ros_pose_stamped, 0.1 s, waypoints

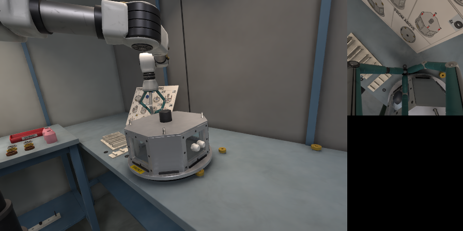R 533 -410 116, 2 3 -100, -25 -97 -3, 13, tips 0 -11 166, 12 7 167, -12 6 167. Base. Camera -237 -728 328, 94 25 -25, 23 -97 -10
pose: {position: {x: 0.5334, y: -0.4099, z: 0.1164}, orientation: {x: -0.992, y: 0.126, z: -0.006, w: 0.015}}
gripper: {position: 0.0126}
thumb: {thumb_x: 0.0000, thumb_y: -0.0111, thumb_z: 0.1661}
index: {index_x: 0.0120, index_y: 0.0065, index_z: 0.1670}
middle: {middle_x: -0.0117, middle_y: 0.0063, middle_z: 0.1670}
base: {forward: 0.0000, left: 0.0000, turn_left: 0.000}

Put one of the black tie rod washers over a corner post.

pose: {position: {x: 0.4750, y: -0.4952, z: 0.1958}, orientation: {x: -1.000, y: 0.007, z: 0.001, w: 0.015}}
gripper: {position: 0.0000}
thumb: {thumb_x: 0.0000, thumb_y: -0.0040, thumb_z: 0.1621}
index: {index_x: 0.0019, index_y: 0.0008, index_z: 0.1611}
middle: {middle_x: -0.0009, middle_y: 0.0004, middle_z: 0.1611}
base: {forward: -0.0001, left: 0.0001, turn_left: 0.000}
